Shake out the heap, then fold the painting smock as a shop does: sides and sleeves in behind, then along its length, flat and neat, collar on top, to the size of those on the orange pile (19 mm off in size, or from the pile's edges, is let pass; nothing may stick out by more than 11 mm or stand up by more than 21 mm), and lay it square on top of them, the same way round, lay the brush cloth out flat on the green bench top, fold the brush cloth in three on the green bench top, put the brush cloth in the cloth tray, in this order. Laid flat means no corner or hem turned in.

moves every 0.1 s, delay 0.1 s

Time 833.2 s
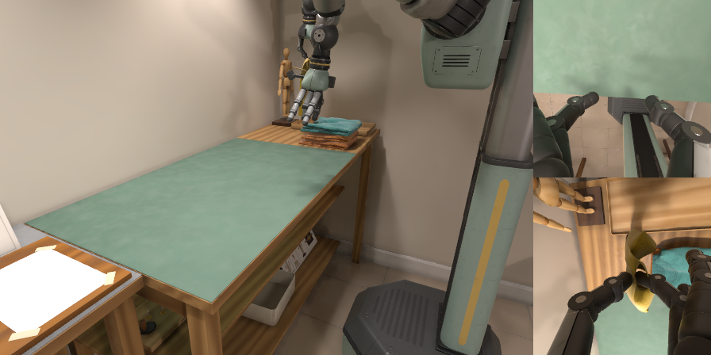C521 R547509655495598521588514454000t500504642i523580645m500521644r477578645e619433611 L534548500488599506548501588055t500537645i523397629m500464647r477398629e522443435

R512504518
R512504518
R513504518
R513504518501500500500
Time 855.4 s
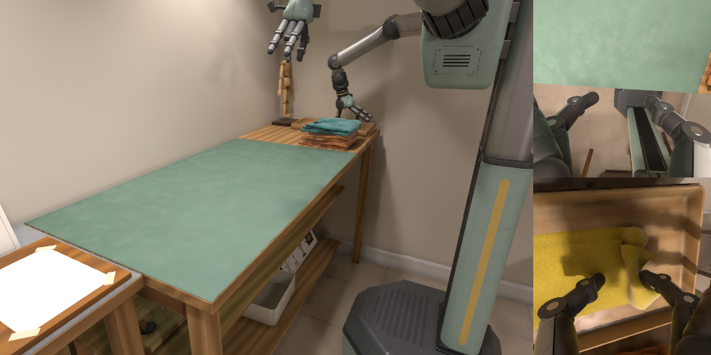C521 R605587661529596502583475450041t500470645i523603629m500528646r477601631e638478632 L520503493488599506548501588055t500537645i523397629m500464647r477398629e539424415

R502489498501500502500r500503497
R502486498501500503500
R501486498501499503500
R501486499502499502500
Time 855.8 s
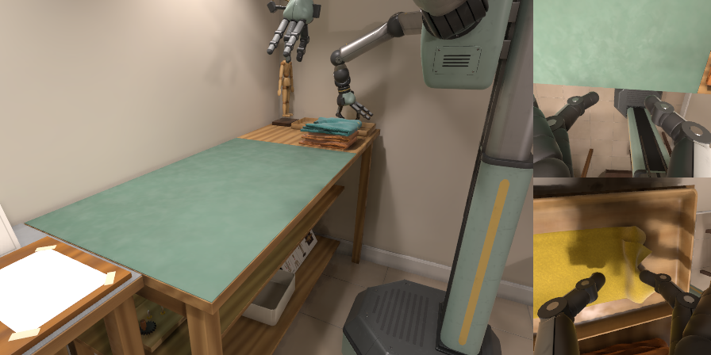C521 R605583660525597503584479450041t500470645i523603629m500528646r477601631e643475633 L520503493488599506548501588055t500537645i523397629m500464647r477398629e539424415

R500487498502500502500
R499484498501500503500
R496480498500499503500e507489500
R494477498500499503500
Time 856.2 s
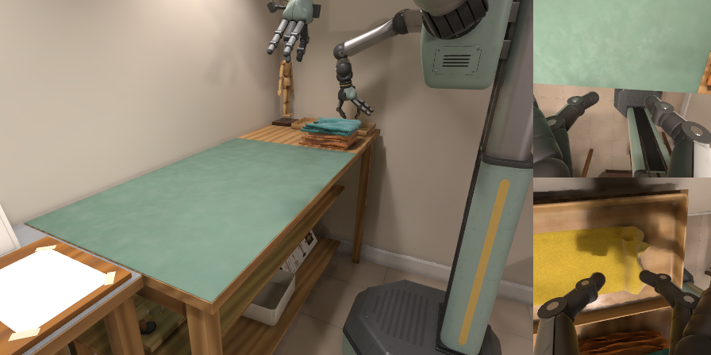C521 R604577660522598505585484450041t500470645i523603629m500528646r477601631e649473634 L520503493488599506548501588055t500537645i523397629m500464647r477398629e539424415

R493476499500500503500
R492476499500500503500
R493476499500500503500
R495482499500500503500
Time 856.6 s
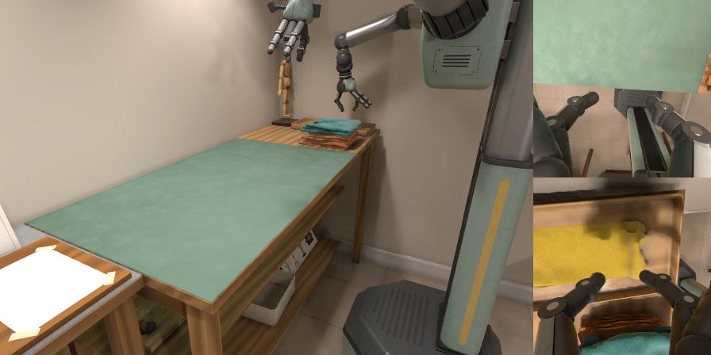C521 R601567660517598506586488451041t500470645i523603629m500528646r477601631e651468634 L520503493488599506548501588055t500537645i523397629m500464647r477398629e539424415

R498491499
hold
hold
hold
